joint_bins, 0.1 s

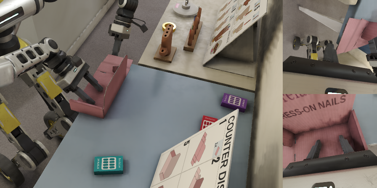R joints 103 11 -111 122 -135 75 -74, 414 43 17, 67 22 -71, 31 -95 0, 56. L joints 69 95 -82 127 114 -56 37, 316 264 -11, 11 -58 -81, 25 -77 58, 0. Torso joints 257. Base. Camera 922 -432 753, -38 57 -73, 81 58 3

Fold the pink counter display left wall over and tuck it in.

128 128 128 128 128 128 128 131 128 128 128 128 128 128 128 0 128 128 128 128
